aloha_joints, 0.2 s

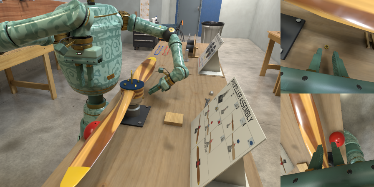R joints 99 74 -79 113 -130 130 61, 389 -379 1168, 0 0 -100, -93 -36 0, 21. L joints 80 31 -117 78 -73 94 -155, 330 148 912, -73 -30 -62, -38 92 0, 26. Torso joints 410. Base. Camera 885 -787 1433, -50 74 -44, 83 56 0
[1.404, 0.533, -2.050, 1.365, -1.279, 1.643, -2.711, 0.24, 1.720, 1.300, -1.377, 1.978, -2.271, 2.276, 1.072, 0.19, 0.410, 0.000, 0.000, 0.000]

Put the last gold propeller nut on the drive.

[1.380, 0.531, -2.052, 1.391, -1.277, 1.594, -2.675, 0.24, 1.720, 1.300, -1.377, 1.978, -2.271, 2.276, 1.072, 0.19, 0.410, 0.000, 0.000, 0.000]
